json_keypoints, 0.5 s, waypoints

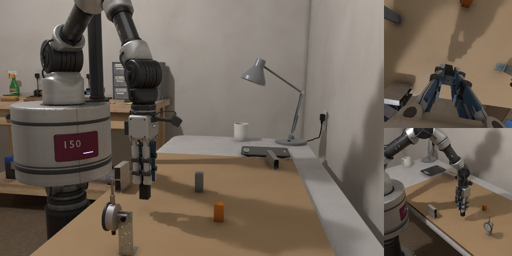R 528 57 103, 0 0 -100, 67 -74 0, 22. Camera 1312 -349 373, -80 57 -17, 58 82 1
{"arm": {"points": [527.6, 57.8, 222.6, 513.6, 73.0, 102.5, 541.9, 42.0, 102.6]}}

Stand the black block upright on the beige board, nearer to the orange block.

{"arm": {"points": [529.5, 109.4, 202.5, 519.7, 120.5, 82.5, 539.7, 98.6, 82.5]}}
